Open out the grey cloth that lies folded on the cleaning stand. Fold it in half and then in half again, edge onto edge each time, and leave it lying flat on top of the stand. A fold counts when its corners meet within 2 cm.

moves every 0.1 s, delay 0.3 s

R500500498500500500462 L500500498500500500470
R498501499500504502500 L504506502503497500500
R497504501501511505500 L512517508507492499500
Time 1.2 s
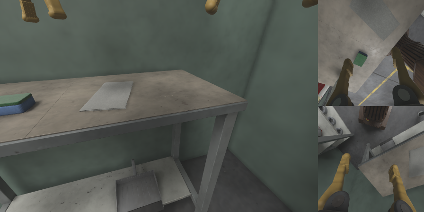C527 R532492307500600500412500547100e579437246 L435492340501600500588499453100e463406273

R496507503501517507500 L519527513510487498500
R496508504501520509500 L523532516512485498500
R495508504501521509500 L524533516512484497500
R494508504501521510500 L523533516513484497500
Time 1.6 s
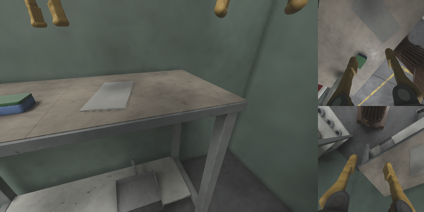C527 R532494308496600501417496555062e580437246 L439496342501600506591501459070e465407274

R494508504501521510500 L524533516513483497500e521521520
R495508504501521510500 L523533517513483498500
R496508504501521509500 L524533517513484498500
R495509504501521509500 L523533516513484498500
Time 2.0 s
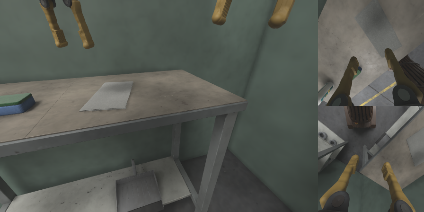C527 R531496309487599503431488572062e583439245 L446506347502598518597503475070e468409276

R495508505501521509500 L523533516513484497500
R495508505501521510500 L522533516513484497500
R496508505502521510500 L517526512511487498500
R496508504502521509500 L509516506
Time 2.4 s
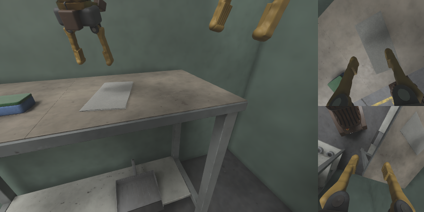C527 R529499311478597509453481586062e586441244 L454518353499595532600503494070e473413279

R496506502501516507500
L499502498501499499500
R498500500500504502500
L498500498
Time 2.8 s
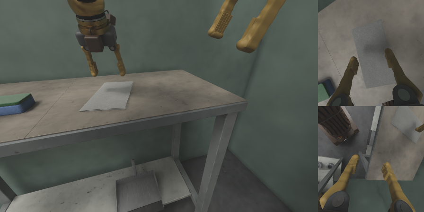C527 R528503313470594517479476595062e590443242 L460526357496591542600501508070e471416284

hold
hold
hold
hold
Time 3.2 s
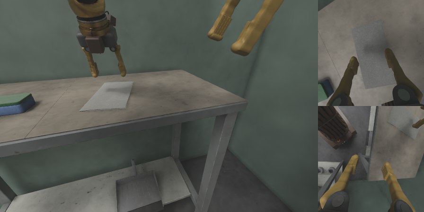C527 R528503314469593518483476596062e590443242 L460526357496591541600500509070e471416285

R499499497
L497500497
hold
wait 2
R497503500501507503500 L499511499495500499500
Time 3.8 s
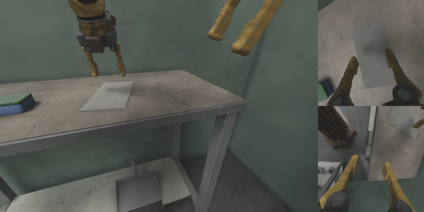C527 R528503314469593518483476596062e590443242 L460526357496591541600500508070e471416284

R496507503501514506500 L499522499489501498500e534541522
R496511505501519508500 L499532499484501498500e535551529
R496513506501520509500 L498533498483501498500
R495512505501521509500 L498528498487500499500
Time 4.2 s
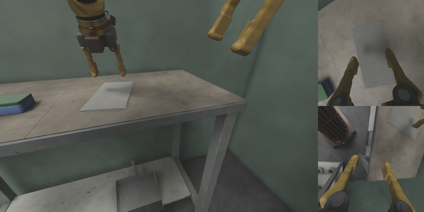C527 R527503314468593520487475596062e591443242 L460528357497592539600500508070e474419286

R495511504501520509500 L497521497
R497507502501514507500 L498512498
hold
hold
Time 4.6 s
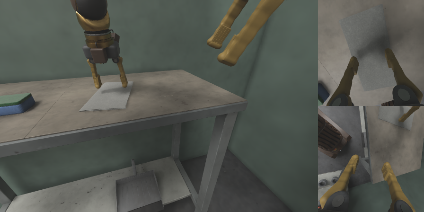C528 R526507316465590527509474596062e592443241 L460537357499597523600500507070e479428292

hold
hold
L499501498
L499502498
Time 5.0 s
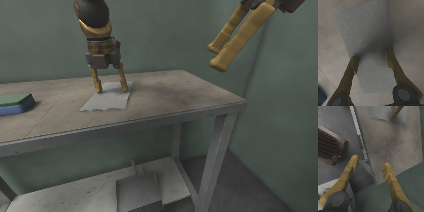C527 R526509317463587532522475594062e592443240 L460540357499598521600500508070e479430294

hold
hold
hold
hold
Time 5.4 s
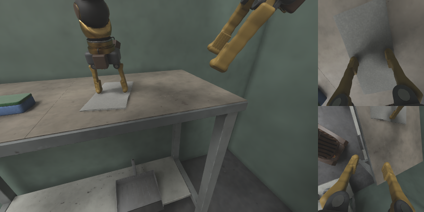C527 R526509317463587532522475594062e593443240 L460541357499598521600500508070e478430294

Le498510509
Le486503512
Le476499515
Le474500516
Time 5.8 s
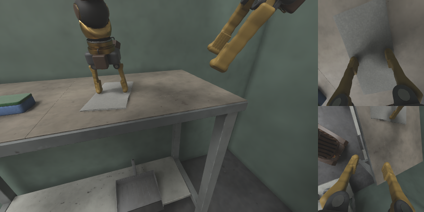C527 R526509317463587532522475594062e593443240 L460541357499598521600499507070e478430295

Le476503516
R499500499 Le479505515
Le482507514
Le484509514
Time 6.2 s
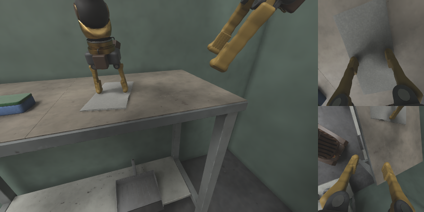C527 R526509317463587532522474594062e593443240 L460541357499598521600499507070e469426297

L498501499e485510513
Le485510513
Le486511513
Le485511514
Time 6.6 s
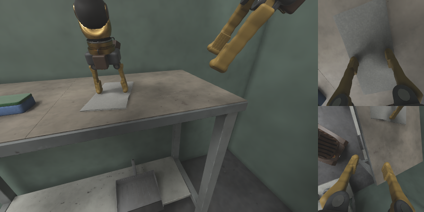C527 R526509317463587532522475594062e592443240 L460541357499598521600499507070e459423299

Le485512514
Le483513514
Le482514514
Le479515515
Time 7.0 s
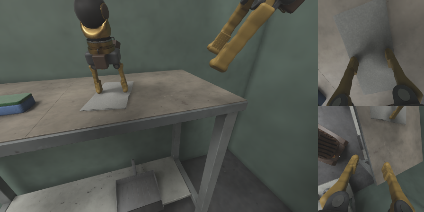C527 R526509317463587532522474594062e592443240 L460541357499598521600499507070e450423301

Le476516515
Le473518516
Le469521517
R498501500501504501500 L505501499501499501500e479521516
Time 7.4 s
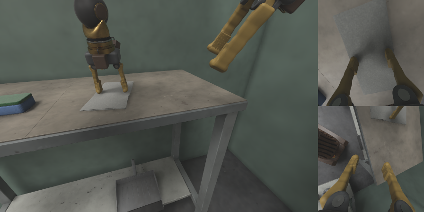C527 R526509317463587532522475594062e592443240 L460540357499598521600499507070e444423302

R497505502501510504500 L519501500503498501500e505518514
R497509504501516506500 L533501501505496501500
R497511505501519508500e494502506 L542501501505495502500
R497512505501521509500 L544501501506495502500
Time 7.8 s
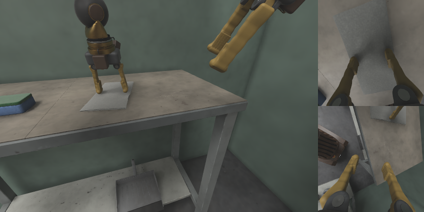C527 R526509317463587533523474594062e593443240 L460541357499598521600499508070e434425304

R495512505501521509500 L544501501506495502500
R495512504501521509500 L545501500506495501500
R495513504501521509500 L546501501506495501500
R495513504501521509500 L546501501505495501500
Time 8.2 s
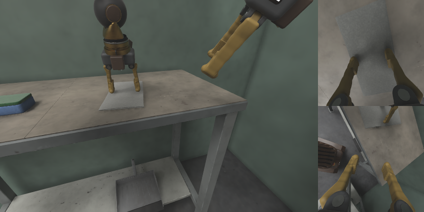C527 R525513319463583542546477586062e589439240 L474540358496596527599500513070e450425303

R495514503501521509500e478497513 L545501501505495501500
R496515502501521509500e484504514 L545501500506495501500
R496515502501522509500e498520515 L545501500506495501500
R497514504501522510500e510533516 L546501500506495502500
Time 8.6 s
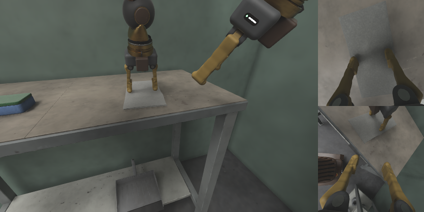C527 R524517321466579550565482574062e583434241 L487540359494594532598500519070e462426300

R497513505502522510500 L546501500505495502500e529533505
R497510505502518508500 L539501500505496501500e523532508
R498507502501512505500 L525501499
hold
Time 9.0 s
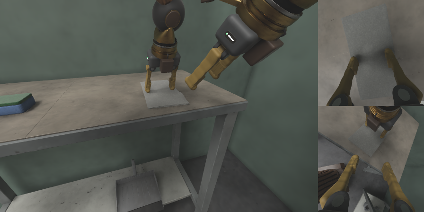C527 R523522324471575559583489555062e582437244 L502540360491592538597500525070e475430297

hold
hold
hold
hold
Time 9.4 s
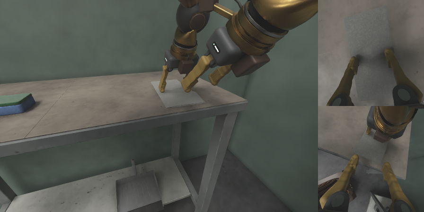C527 R522524325476573564591495540062e585445247 L512540361489590541596499528070e481434296

hold
R499501498
hold
R499502498
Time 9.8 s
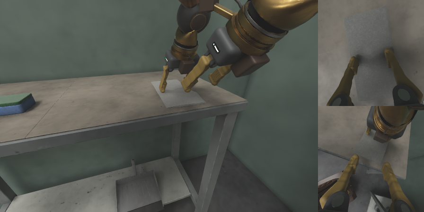C527 R522524325476572565591495540062e585445247 L512540361489590541596499528070e481434296

hold
R499501497
hold
hold
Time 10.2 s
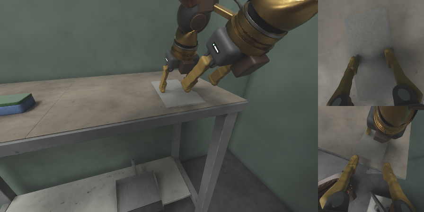C527 R522524325476572565591495540062e585445247 L512540361489590541596499528070e481434296

R494515514500507503500 L495489510500500501491
R490527527501513506500 L491478523
R490528527501512505500 L486475539500499500496
R493516515501507503500 L483482548
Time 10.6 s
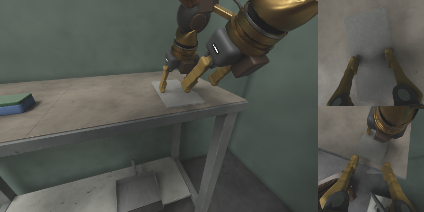C527 R522524325476572565591495540062e585445247 L512540361489590541596499528070e481434296

L482490552500500500500
L482495551
L486498536
L491499518
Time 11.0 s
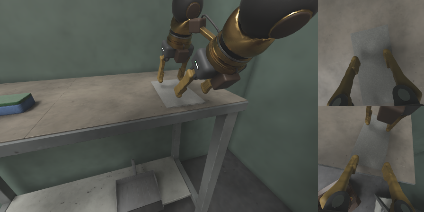C528 R520532333480571568596499529062e582455253 L509534371488591541596500529061e474435301

hold
hold
hold
hold
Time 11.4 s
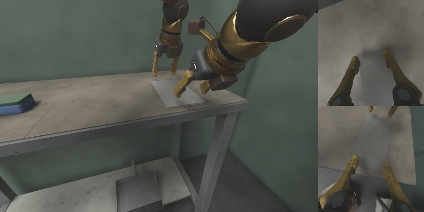C528 R520532334480571568596500529062e582455253 L504533386488591540596500529061e469443308

R503506506499502500516 L509504496501502500516
R506511514499504500500 L519509495501503501500
R508516521499505501500 L527514495500505501500
R508517522499505501500 L527515495500505501500
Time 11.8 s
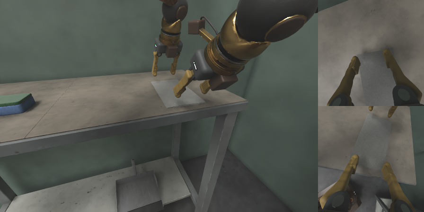C528 R520532334480571568596500529062e582455253 L504533386488591541596500529061e469443308

R506516514 L518514495
R502514506 L508512495
R500510500 L502508496
hold
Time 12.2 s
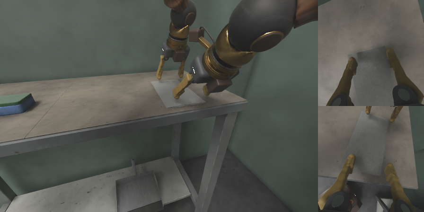C528 R522537341483571568597501524078e578460256 L513538385489591541597501524077e475450308

hold
hold
hold
hold
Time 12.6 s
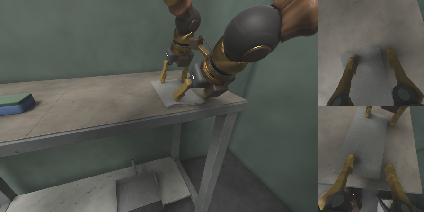C527 R523539343483571568597501523078e578462257 L514540385489590541597501523078e476451308

hold
R498502496500500499491 L497499497500501499491
R495501496500500499481 L495499496500501499481
R493501495 L492499496
R493501495500500499483 L492500495501500500485
R492502495 L491500496
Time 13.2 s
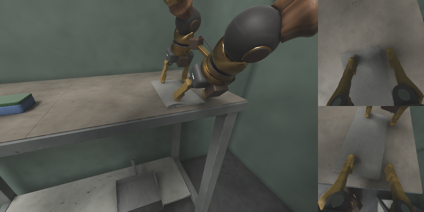C527 R523539342483571568597502523073e578462257 L514540385489590541597501523071e476451308

R492502495499500500490 L491500495500500500490
R491502495499500500490 L491500496500500500490
R492502496 L492500496
R494502496 L494500496
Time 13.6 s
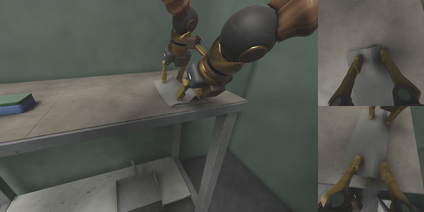C527 R520539342483571569597501523045e577462257 L511540384489590542597501523045e475448308

hold
hold
hold
hold
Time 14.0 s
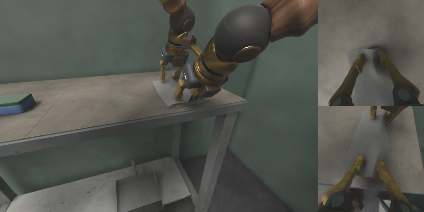C527 R518539341483571568597502523038e576462258 L509540384489590542597501523038e474447308

R497501497501500495494 L497499498501500495494
R496500496502500491490 L496499498502500491490e488510510
R493500496502500490490 L493499497503500490490
R492501496501500493490 L492500497502500494490
R494500497499500501500 L494499496500500501500
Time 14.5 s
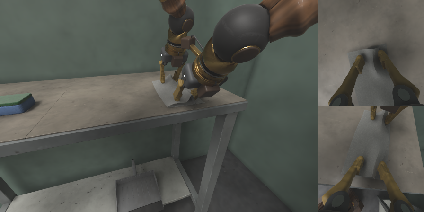C527 R518539341483571569597501523037e575462258 L509540384490590542597501523033e473447308

R497499497498501507500 L497497497498500507500
L499497497498501508500
R500499497499500505500
hold
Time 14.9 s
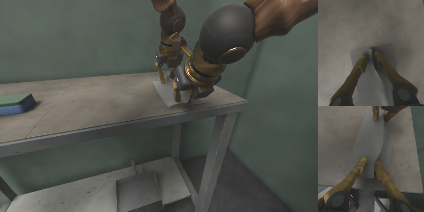C527 R516539341488571569597494523018e572461259 L507540384496590543597494523017e470444308

R499500498500500500481 L499499497500500500482
R499500498500500500500
hold
hold
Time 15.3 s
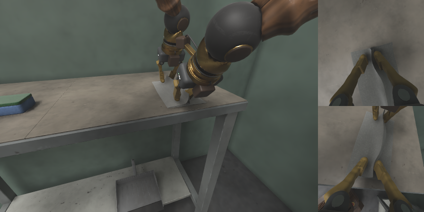C527 R516539341484571569597500522019e574462258 L507539383491590542597500522018e471445308

hold
hold
hold
hold
hold
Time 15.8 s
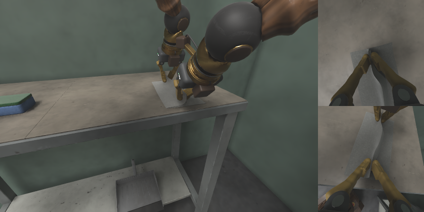C527 R516539341484571569597500523002e574462259 L507540383491591541597500523002e471445308

hold
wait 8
R496490496 L495488498
R492481495 L491479498
R487473494 L486471498501500500500
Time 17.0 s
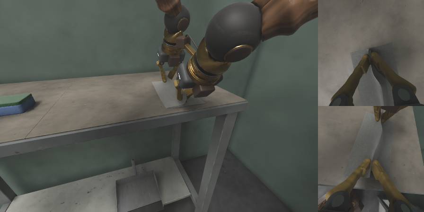C527 R516539341484571569597500523002e574462259 L507540383491591541597500523002e471445308

R484472494 L483471496
R480475493 L480473495
R478478493 L478477494
R483485494 L483484494
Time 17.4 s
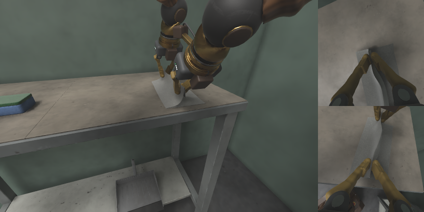C527 R513531340484571569597500522002e572457258 L503532383491590542597499523002e468439307

hold
R497498497 L497497497
hold
hold
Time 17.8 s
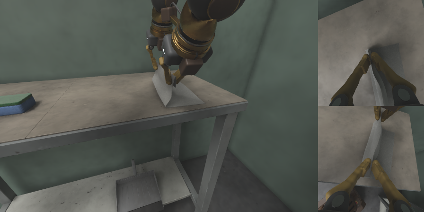C527 R507526339484571569597500522002e569453258 L498527382491590542597499523002e464433305

hold
hold
L500499498
hold
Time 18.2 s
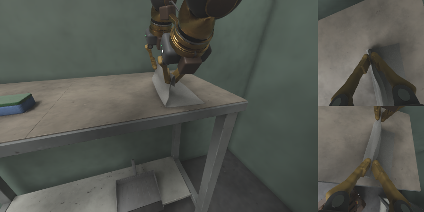C527 R507526339484571569597500523002e569452258 L498526382491590542597500523002e463433305

hold
hold
hold
hold
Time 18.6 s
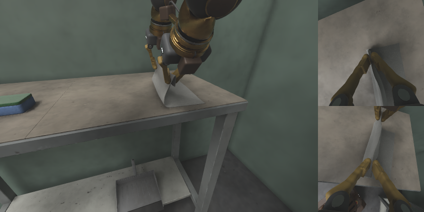C527 R507526339484571569597500523002e569452258 L498526382491590542597500523002e463433305

hold
hold
hold
hold
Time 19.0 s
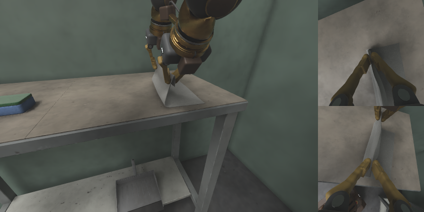C527 R507526339484571569597500523002e568452258 L498526382491590542597500523002e463433305

hold
hold
hold
hold
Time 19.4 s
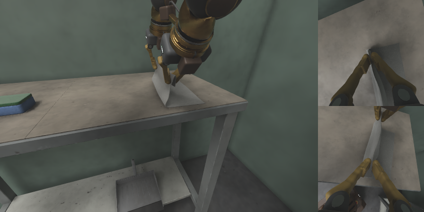C527 R507526339484571569597500523002e568452258 L498526382491590542597500523002e463433305

hold
hold
hold
hold
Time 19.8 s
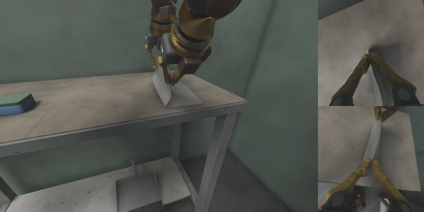C527 R507526339484571569597500523002e569452258 L498526382491590542597500523002e463433305

hold
hold
hold
hold
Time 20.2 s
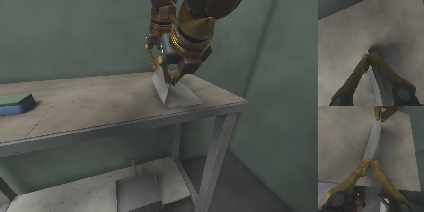C527 R507526339484571569597500523002e569452258 L498526382491590542597500523002e463433305

hold
hold
hold
hold
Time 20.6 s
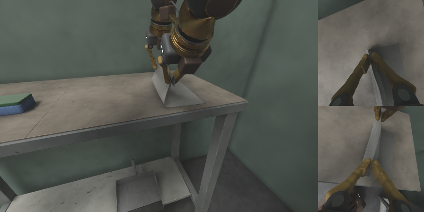C527 R507526339484571569597500523002e568452258 L498526382491590542597500523002e463433305

hold
hold
hold
hold
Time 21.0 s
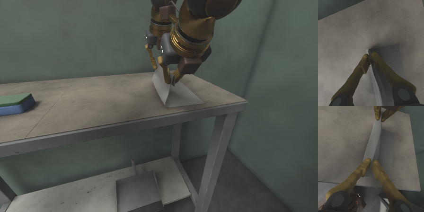C527 R507526339484571569597500523002e568452258 L498526382491590542597500523002e463433305

hold
hold
hold
hold
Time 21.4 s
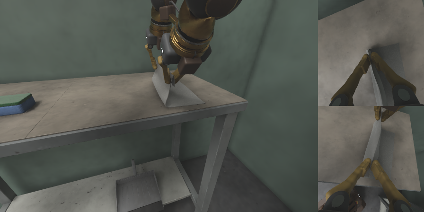C527 R507526339484571569597500523002e568452258 L498526382491590542597500523002e463433305

hold
hold
hold
hold
